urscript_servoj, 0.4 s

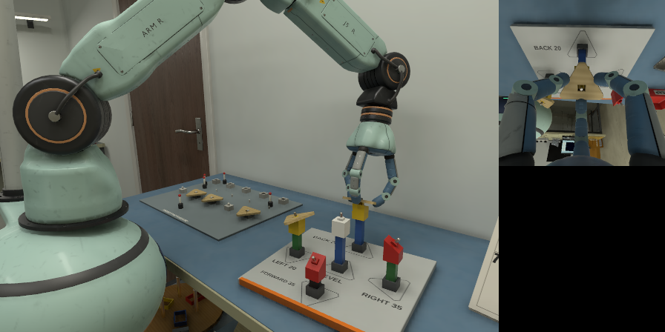R joints 29 42 83 -10 67 88, 427 -289 128, -33 -3 -95, -35 -92 15, 39, tips 0 -28 147, 24 14 147, -24 13 147. Torso joints 322. Base. Camera -153 -591 348, 66 72 -23, 73 -68 -4
servoj([0.5031, 0.7372, 1.4567, -0.1681, 1.1694, 1.5412])
rq_move(185)
set_thumb([0.000, -0.028, 0.147])
set_index([0.024, 0.014, 0.147])
set_middle([-0.024, 0.013, 0.147])
set_torso([0.322])
set_base([0.000, 0.000, 0.0000])

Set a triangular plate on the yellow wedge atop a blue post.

servoj([0.5040, 0.7382, 1.4640, -0.1689, 1.1613, 1.5420])
rq_move(212)
set_thumb([0.000, -0.024, 0.146])
set_index([0.018, 0.010, 0.145])
set_middle([-0.019, 0.010, 0.145])
